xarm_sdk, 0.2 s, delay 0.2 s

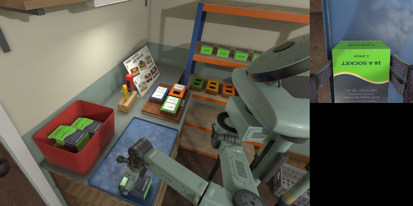R 651 142 35, 16 -6 -98, -37 -93 0, 98. Base. Camera 588 548 788, -3 -80 -60, -100 -1 6
arm.set_servo_cartesian([651.1, 142.1, 34.7, -179.9, -10.1, -21.6])
arm.set_gripper_position(697)
base.move(0.0, 0.0, 0.0)

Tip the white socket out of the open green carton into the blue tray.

arm.set_servo_cartesian([650.9, 142.1, 34.0, -180.0, -10.1, -21.5])
arm.set_gripper_position(542)
base.move(0.0, 0.1, 0.0)
